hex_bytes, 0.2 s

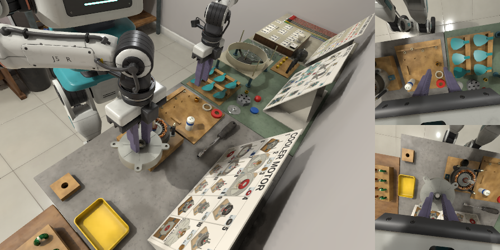R -61 468 317, 0 100 0, 62 0 78, 27. L 129 534 687, 0 100 0, 65 0 76, 40. Base. Camera 654, 10 76 64, 99 -13 0

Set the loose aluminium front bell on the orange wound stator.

8E59A56FB8057FC7EBFF2800800800800800800B04800800800
